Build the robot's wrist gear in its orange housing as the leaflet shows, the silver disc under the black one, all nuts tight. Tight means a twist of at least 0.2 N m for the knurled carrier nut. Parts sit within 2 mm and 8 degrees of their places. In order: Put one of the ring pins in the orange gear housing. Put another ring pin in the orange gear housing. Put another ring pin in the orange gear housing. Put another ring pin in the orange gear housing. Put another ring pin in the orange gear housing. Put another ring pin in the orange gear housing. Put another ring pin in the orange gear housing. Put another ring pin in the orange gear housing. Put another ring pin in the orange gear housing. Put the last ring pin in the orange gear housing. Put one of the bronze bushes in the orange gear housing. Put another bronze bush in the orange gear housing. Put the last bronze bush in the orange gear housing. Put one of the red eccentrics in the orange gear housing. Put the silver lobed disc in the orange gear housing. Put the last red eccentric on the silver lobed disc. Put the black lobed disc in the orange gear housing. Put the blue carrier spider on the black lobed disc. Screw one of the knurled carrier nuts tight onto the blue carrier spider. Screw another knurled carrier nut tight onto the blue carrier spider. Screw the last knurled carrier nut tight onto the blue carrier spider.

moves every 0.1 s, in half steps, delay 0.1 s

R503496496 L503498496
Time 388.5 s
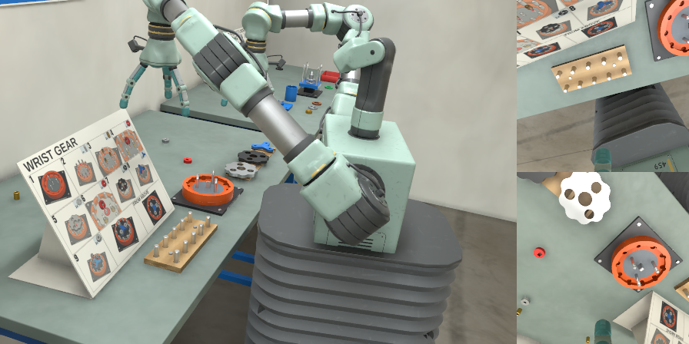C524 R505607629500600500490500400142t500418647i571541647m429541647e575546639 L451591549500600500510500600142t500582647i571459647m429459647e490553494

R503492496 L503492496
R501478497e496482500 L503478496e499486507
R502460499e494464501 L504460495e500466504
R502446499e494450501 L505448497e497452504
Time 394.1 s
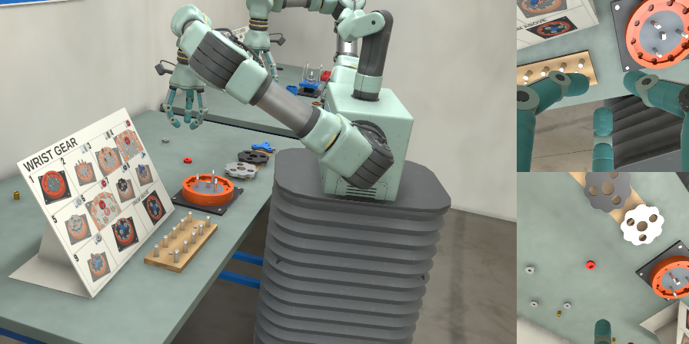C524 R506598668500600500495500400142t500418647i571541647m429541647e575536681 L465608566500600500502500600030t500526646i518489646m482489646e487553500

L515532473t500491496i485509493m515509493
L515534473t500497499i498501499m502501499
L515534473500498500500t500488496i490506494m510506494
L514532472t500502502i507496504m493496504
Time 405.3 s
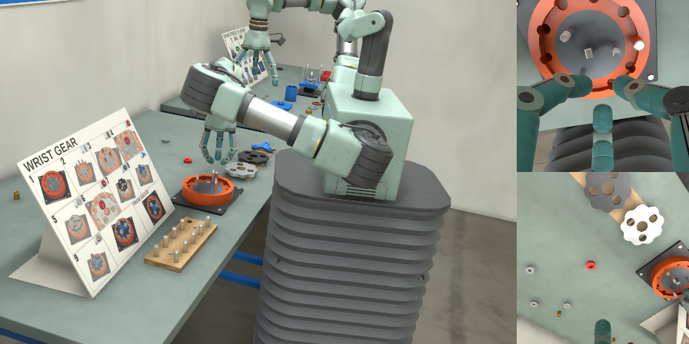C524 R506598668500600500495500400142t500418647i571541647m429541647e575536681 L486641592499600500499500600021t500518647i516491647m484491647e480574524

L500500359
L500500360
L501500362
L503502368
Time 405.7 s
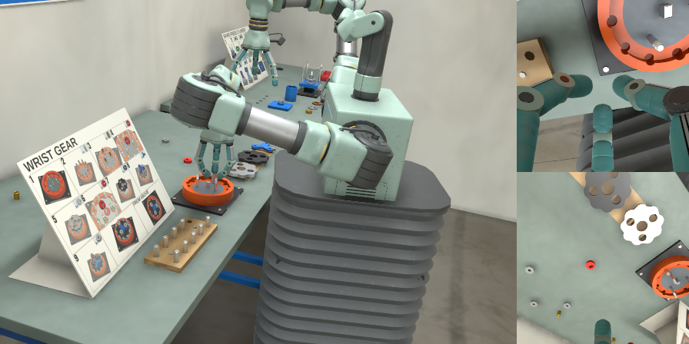C524 R506598668500600500495500400142t500418647i571541647m429541647e575536681 L485641567499600500499500600021t500518647i516491647m484491647e478574501

L500508376
L501526399
L501546427
L502570458
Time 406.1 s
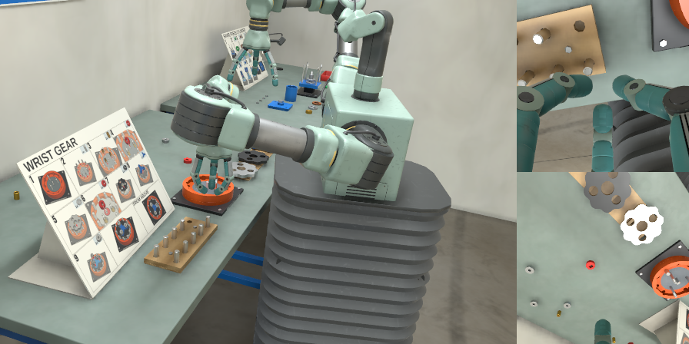C524 R506598668500600500495500400142t500418647i571541647m429541647e575536681 L485644547499600500499500600021t500518647i516491647m484491647e482575479

L500582479500502500500
L502578492
L503560496
L503536496
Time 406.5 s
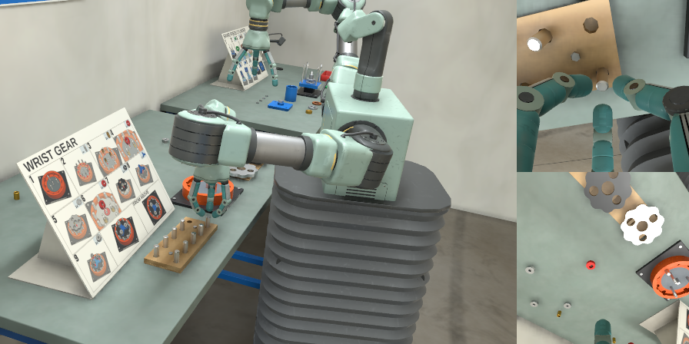C524 R506598668500600500495500400142t500418647i571541647m429541647e575536681 L485657544500600500500500600021t500518647i516491647m484491647e482584475

hold
hold
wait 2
Lt500494500i496502500m505503500
hold
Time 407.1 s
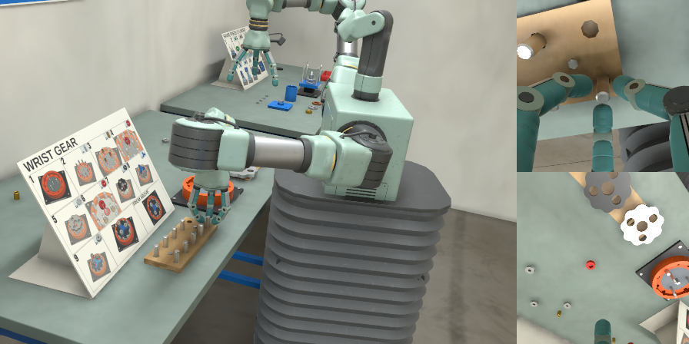C524 R506598668500600500495500400142t500418647i571541647m429541647e575536681 L485661543500600500500500600021t500518647i516491647m484491647e481587475

Lt500494500i496502500m505503500
Lt500494500i496502500m505503500
Lt500494500i496502500m505503500
Lt500498499i498501499m502502499
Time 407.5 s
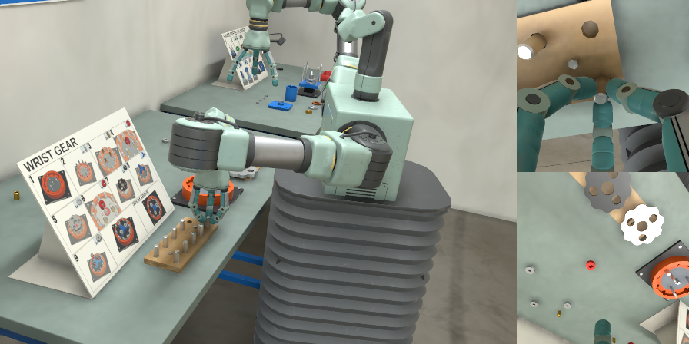C524 R506598668500600500495500400142t500418647i571541647m429541647e575536681 L485661543500600500500500600010t500511647i513493647m489493647e481587475

Lt500494496i493505496m508505495
Lt500490494i487508492m513508491
L502498499t500487492i485509490m516509489
Lt500488493
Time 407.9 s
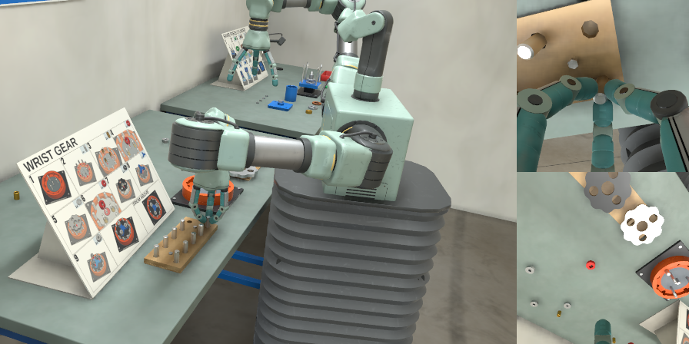C524 R506598668500600500495500400142t500418647i571541647m429541647e575536681 L485661543500600500500500600007t500510647i512493647m490494647e481587475

L503484501
L501460502m515508491
L498438513500502500500
L492430527500506500500
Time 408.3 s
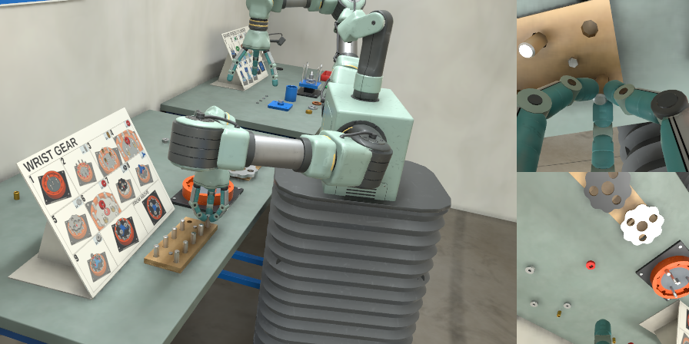C524 R506598668500600500495500400142t500418647i571541647m429541647e575536681 L485658544500600500500500600006t500509646i511494646m490495646e481586475

L484436554500512500500
L476452577500518500500
L469466602500522500500
L463474614500524500500
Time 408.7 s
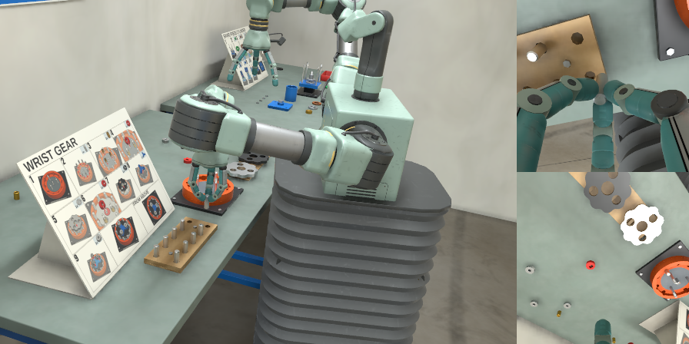C524 R506598668500600500495500400142t500418647i571541647m429541647e575536681 L482648552500600500506500600006t500509646i511494646m490494646e480578482

L457476620500526500500
L453478622500526500500
L454480615501526502500
L459484607503524501500
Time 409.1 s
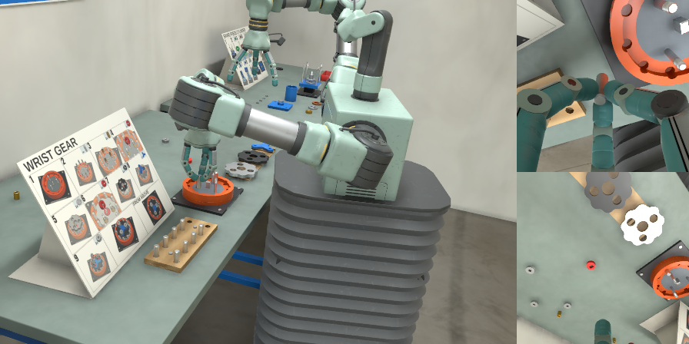C524 R506598668500600500495500400142t500418647i571541647m429541647e575536681 L475644572500600499521501598006t500509646i511494646m490494646e478575503

L464496588503520501500
L472514566503516501500
L481534540501510502500
L491546521
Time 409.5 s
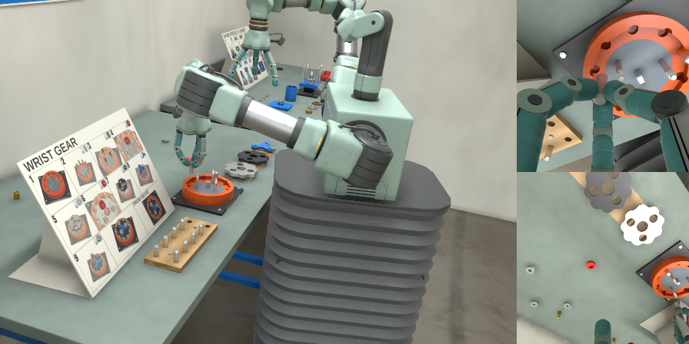C524 R506598668500600500495500400142t500418647i571541647m429541647e575536681 L468643589501600499533500594006t500509646i511494646m490494646e479575520

L498542508501502502500
hold
hold
hold
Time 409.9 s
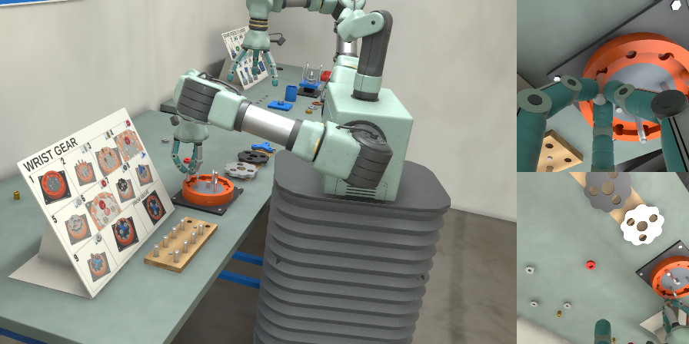C524 R506598668500600500495500400142t500418647i571541647m429541647e575536681 L466651592500600500535500593006t500509646i511494646m490494646e478580524

hold
L503500496
L501504497
L500510496
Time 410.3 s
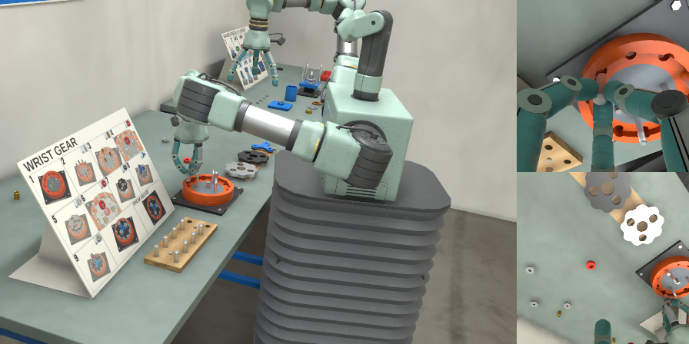C524 R506598668500600500495500400142t500418647i571541647m429541647e575536681 L467651592500600500535500593006t500509646i511494646m490494646e478580523

L501510497
L501512497
L502510499
L502512499
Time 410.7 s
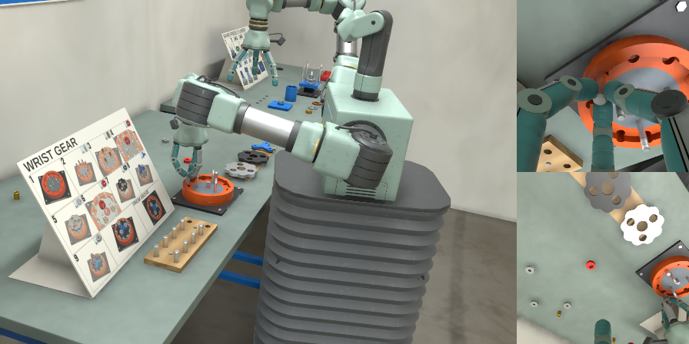C524 R506598668500600500495500400142t500418647i571541647m429541647e575536681 L466653592500600500535500594006t500509646i511494646m490494646e478582523

L502512499
L503512496
L503512496
L503508496t500489494i485507491m516507490
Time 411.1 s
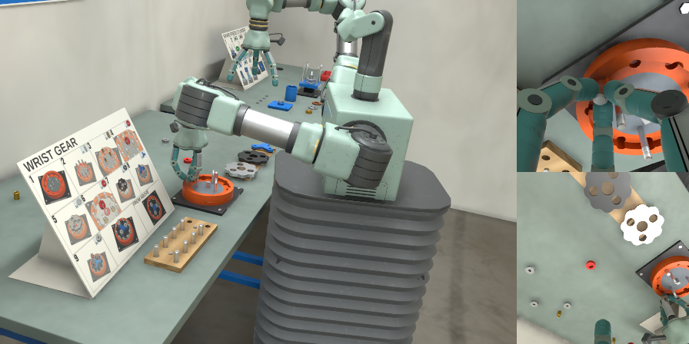C524 R506598668500600500495500400142t500418647i571541647m429541647e575536681 L466656592500600500536500593006t500509646i511494646m490494646e478583524

hold
L501500497
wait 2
Lt500494497i492504496m508504495
Lt500499500i500500501m501500500
Lt500501500i501499500m499499500
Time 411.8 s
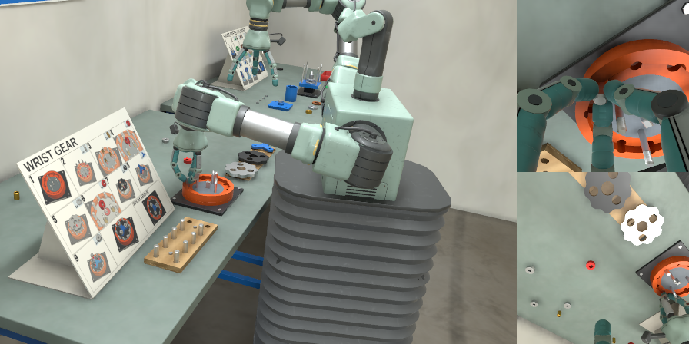C524 R506598668500600500495500400142t500418647i571541647m429541647e575536681 L466657592500600500535500593007t500510646i511493646m490494646e478584524

Lt500503500i502499500m498499500
Lt500504499i503498499m497498499
Lt500507500i505497500m495497500
Li503498500
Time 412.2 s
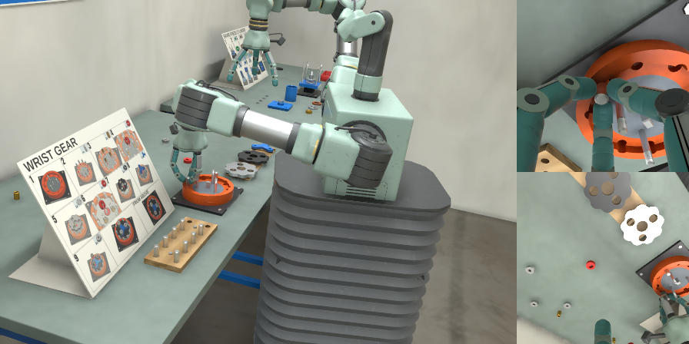C524 R506598668500600500495500400142t500418647i571541647m429541647e575536681 L466657592500600500535500594012t500513647i513492646m488493646e478584524

hold
L504484498t500501500
L504464495
L503444489
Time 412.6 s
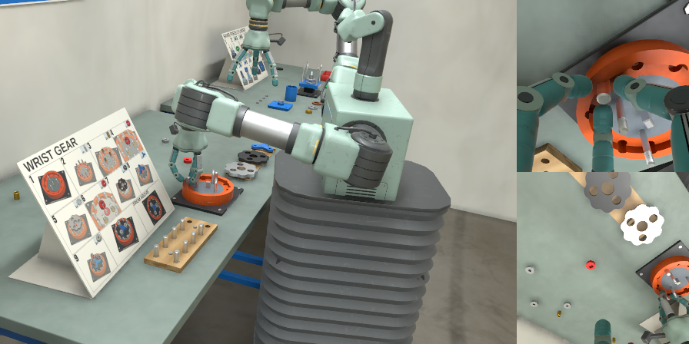C524 R506598668500600500495500400142t500418647i571541647m429541647e575536681 L466657592500600500535500594022t500519647i516490646m484491647e478584524

L504436475
L504444454
L506462428500498500500
L507482405
